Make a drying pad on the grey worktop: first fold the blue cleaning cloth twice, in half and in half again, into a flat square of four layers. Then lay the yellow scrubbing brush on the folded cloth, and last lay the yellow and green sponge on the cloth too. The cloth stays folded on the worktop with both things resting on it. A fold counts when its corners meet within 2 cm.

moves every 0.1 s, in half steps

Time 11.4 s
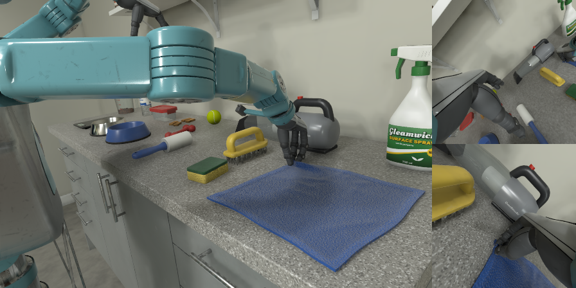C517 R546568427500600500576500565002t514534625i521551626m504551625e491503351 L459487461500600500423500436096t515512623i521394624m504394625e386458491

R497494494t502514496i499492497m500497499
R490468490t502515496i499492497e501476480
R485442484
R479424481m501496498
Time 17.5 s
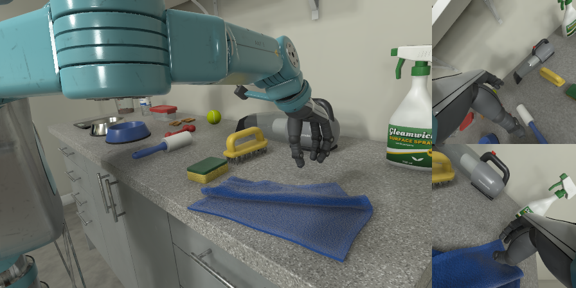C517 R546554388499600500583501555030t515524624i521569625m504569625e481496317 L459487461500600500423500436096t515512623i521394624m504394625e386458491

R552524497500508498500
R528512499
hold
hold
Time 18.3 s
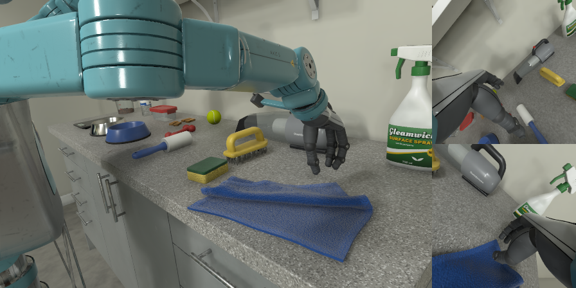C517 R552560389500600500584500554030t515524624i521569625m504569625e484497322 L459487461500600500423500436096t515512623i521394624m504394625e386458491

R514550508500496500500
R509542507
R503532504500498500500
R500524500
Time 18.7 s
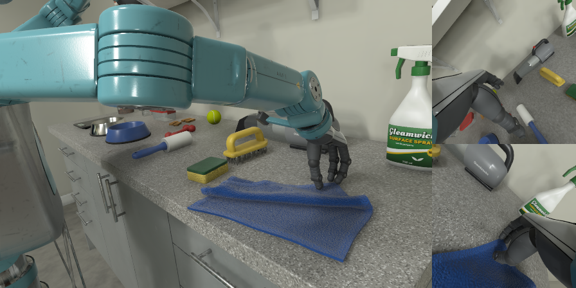C517 R554568390499600500583501556030t515524624i521569625m504569625e486500326 L459487461500600500423500436096t515512623i521394624m504394625e386458491

R500514500
hold
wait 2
R498504498t500504500i500495500m500495500
hold
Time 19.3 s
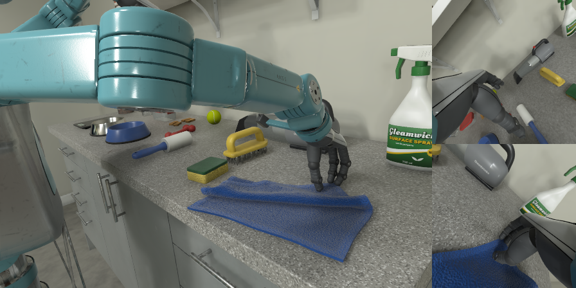C517 R554568390500600500583500556028t515525624i521568625m504568625e486500326 L459487461500600500423500436096t515512623i521394624m504394625e386458491

R495504497t500504500i500495500m500495500
R495504495t500504500i500495500m500495500
R495504495t500504500i500495500m500495500
R495506495t500504500i500495500m500495500
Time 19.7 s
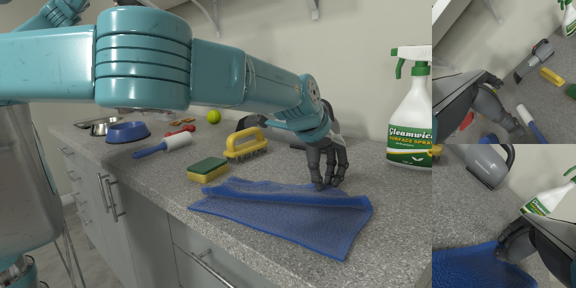C517 R553568389500600500583500556017t515530624i521561625m504561625e485500325 L459487461500600500423500436096t515512623i521394624m504394625e386458491

R495506497t500504500i500495500m500495500
R495504497t500504500i500495500m500495500
R495504495t500504500i500494500m500495500
R495506495t500505500i500494500m500495500
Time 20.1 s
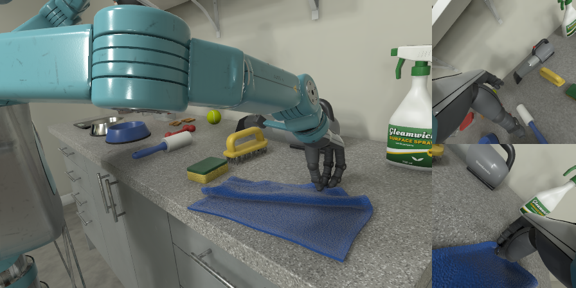C517 R552568389500600500583500556006t515534624i521555626m504555625e485500324 L459487461500600500423500436096t515512623i521394624m504394625e386458491

R495506495t500505500i500494499m500495500
R495506497t500505500i500494499m500495500
R495506497t500506500i500495499m500495500
R495506495t500506500m500495500
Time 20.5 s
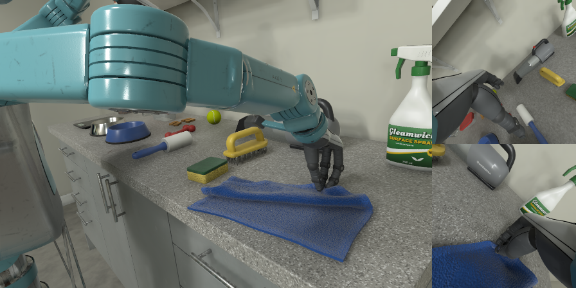C517 R552568388500600500583500556000t515537625i522551626m504550626e485500323 L459487461500600500423500436096t515512623i521394624m504394625e386458491

R495506495t500505499m500498499
Rt501510497i499493497m501496498
Rt501511496i499492497m501495497
Rm501495498
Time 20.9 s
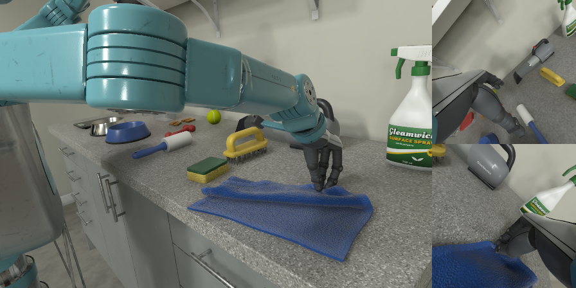C517 R551568388500600500583500556000t515537625i522549625m504549626e484500323 L459487461500600500423500436096t515512623i521394624m504394625e386458491

hold
Rt501509497i499496498m500498498
R500504498t500501499i500506501m500507500
R500502498t500491500i500514501m500513500
R500500498t500488499i500519501m500516500
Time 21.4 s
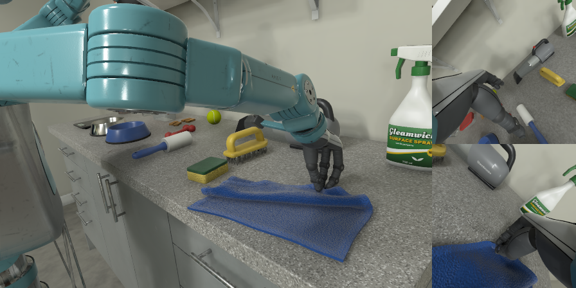C517 R551568388500600500583500556008t515534625i521555626m504558625e484500323 L459487461500600500423500436096t515512623i521394624m504394625e386458491

R498494498t500486499i499519499m500515499
R498488498t500489499i499516498m500514499
R495478497t500495500i500507499m500506500
R491466495t501500500i501500500m500501500
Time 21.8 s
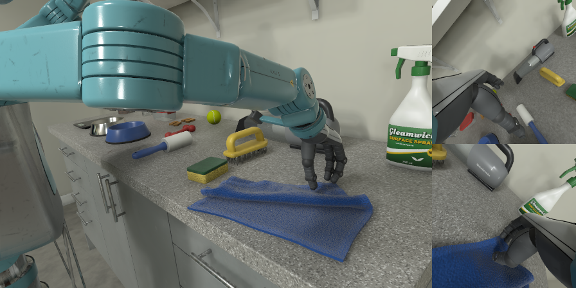C517 R550565387500600500583500556036t515522624i521573625m504572625e484500321 L459487461500600500423500436096t515512623i521394624m504394625e386458491

R491460493t500502501m500498501
R491462493
R493472495i500498500m500499500
Rt500501500m500499500
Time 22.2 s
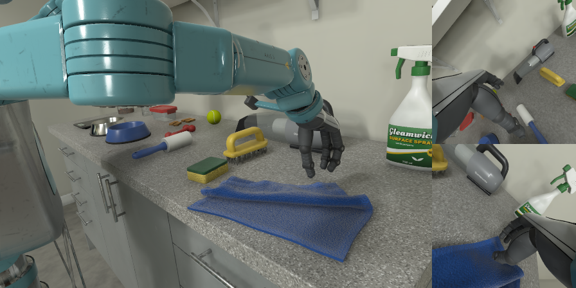C517 R549558386500600500583500556031t515524625i521569625m504570625e482498318 L459487461500600500423500436096t515512623i521394624m504394625e386458491

hold
R498500500
hold
R500500500
R502504502
